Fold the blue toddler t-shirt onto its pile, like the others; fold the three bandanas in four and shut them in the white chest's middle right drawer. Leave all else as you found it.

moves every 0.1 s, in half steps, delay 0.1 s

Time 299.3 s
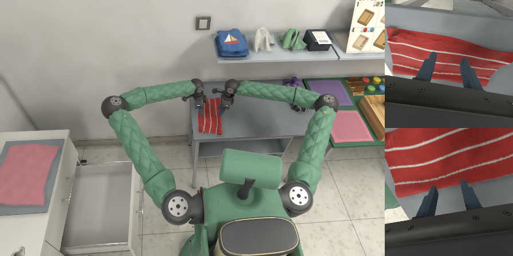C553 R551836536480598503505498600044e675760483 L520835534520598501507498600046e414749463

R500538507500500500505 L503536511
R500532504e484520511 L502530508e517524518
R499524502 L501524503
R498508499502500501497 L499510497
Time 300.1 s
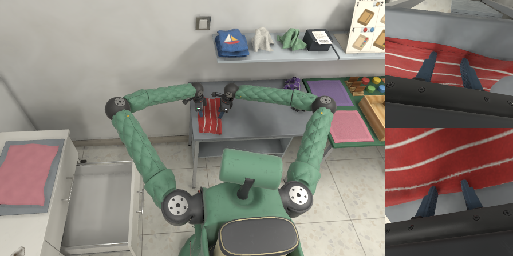C553 R551846539479598503505498600046e674764484 L521845537520598501507498600046e417754466

hold
R501500498 L501498498
R499502497 L501500498
R498502499 L501502498
R498502499 L501504498
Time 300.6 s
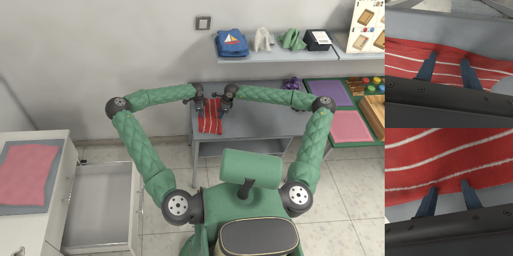C553 R551847539479598503505498600046e674765484 L521845537520598501507498600046e417754466

R499502497 L501504498
R499502497 L501502498
R498504499500500500494 L501504498500500500494
hold
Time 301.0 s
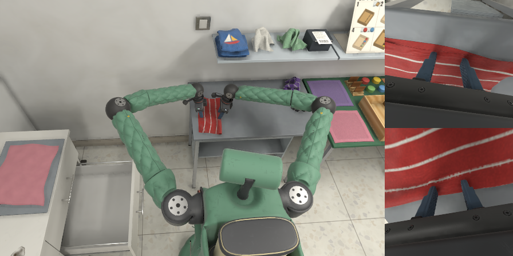C553 R551847539479598503505498600046e674765484 L521846537520598501507498600046e417755466

R499504497498500499500
hold
R499504497498500499494 L500504500502500501494
hold
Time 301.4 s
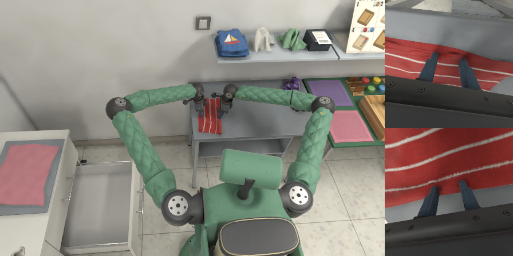C553 R551847539480598504505497600034e673765484 L521846537520598500507498600034e417755466

hold
R499502497 L499502497
R499502497499500502494 L499502497501500498493
hold
hold
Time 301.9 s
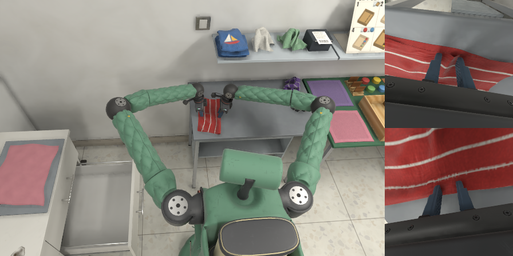C553 R550847539480598504505497600028e673765484 L521846537520598500507498600028e417755466

R500504496498500499500
L500504500
hold
R499502497497500501493 L499504497502500501494
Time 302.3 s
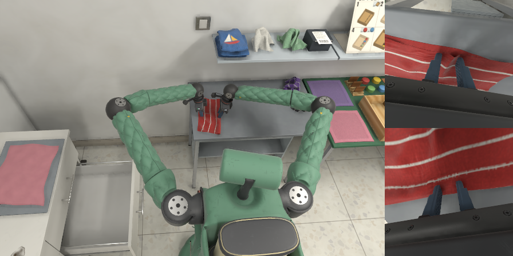C553 R550848539480598504505497600028e673765484 L521846537520598501507498600028e417755466

L499502497
R500504496
L500504500
R499504497500500500494 L500504500500500500493
